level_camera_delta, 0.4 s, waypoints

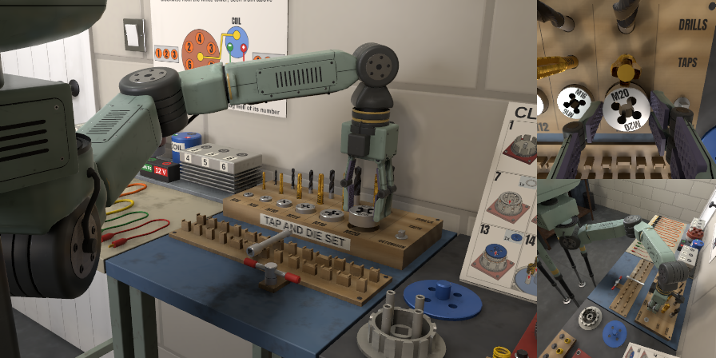R 174 340 928, 0 100 0, 79 0 -62, 54. Base. Camera 416, 0 30 95, 100 -1 0

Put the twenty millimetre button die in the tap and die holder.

R500515501500500500489 B500500500
